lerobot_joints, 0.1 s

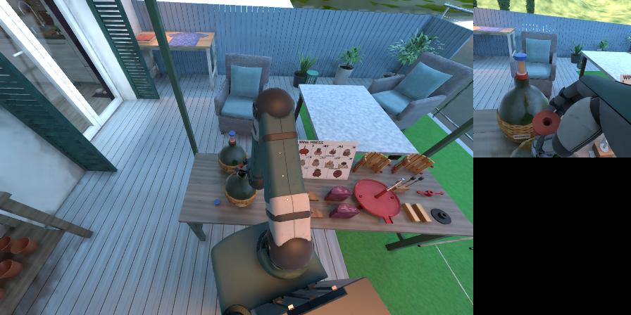R joints 9 45 141 -59 49, 509 -33 1049, 47 39 -79, 70 -72 6, 35, tips 14 19 124, 21 70 125, 4 69 126. Torso joints 858. Base. Head -17 52. Camera 12 151 1804, 59 -18 -78, -29 -96 0
{"j1.pos": 8.7, "j2.pos": 45.1, "j3.pos": 140.7, "j4.pos": -59.1, "j5.pos": 49.1, "grip.pos": 37, "thumb_x.pos": 14.3, "thumb_y.pos": 19.1, "thumb_z.pos": 124.5, "index_x.pos": 20.7, "index_y.pos": 69.8, "index_z.pos": 125.4, "middle_x.pos": 3.7, "middle_y.pos": 69.2, "middle_z.pos": 125.6, "t1.pos": 858.5, "forward.pos": 0.0, "left.pos": 0.0, "turn_left.pos": 0.0, "pan.pos": -17.1, "tilt.pos": 51.7}

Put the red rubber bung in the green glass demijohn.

{"j1.pos": 8.7, "j2.pos": 45.0, "j3.pos": 140.8, "j4.pos": -59.0, "j5.pos": 49.0, "grip.pos": 21, "thumb_x.pos": 16.3, "thumb_y.pos": 27.1, "thumb_z.pos": 123.5, "index_x.pos": 20.7, "index_y.pos": 64.9, "index_z.pos": 124.4, "middle_x.pos": 4.7, "middle_y.pos": 67.2, "middle_z.pos": 124.6, "t1.pos": 858.5, "forward.pos": 0.0, "left.pos": 0.0, "turn_left.pos": 0.0, "pan.pos": -17.1, "tilt.pos": 51.6}
